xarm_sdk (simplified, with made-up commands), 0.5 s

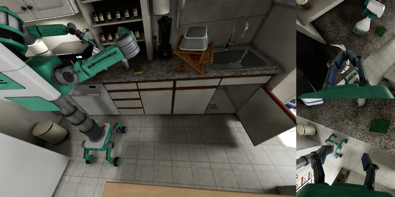R 435 -449 1134, 9 35 -93, 14 -93 -33, 89. L 617 -125 1192, 37 -37 -85, -45 -87 18, 3. Base. Camera -465 -813 1581, 65 14 -75, 8 -99 -12
right.set_servo_cartesian([435.2, -449.4, 1133.8, -160.4, -7.5, 5.6])
right.set_gripper_position(652)
left.set_servo_cartesian([617.0, -124.8, 1191.7, 167.9, -29.6, -21.3])
left.set_gripper_position(23)
base.move(0.0, 0.0, 0.0)

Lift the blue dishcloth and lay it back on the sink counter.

left.set_servo_cartesian([617.0, -124.8, 1191.8, 168.0, -29.6, -21.4])
left.set_gripper_position(1)
base.move(0.1, -0.2, 0.0)
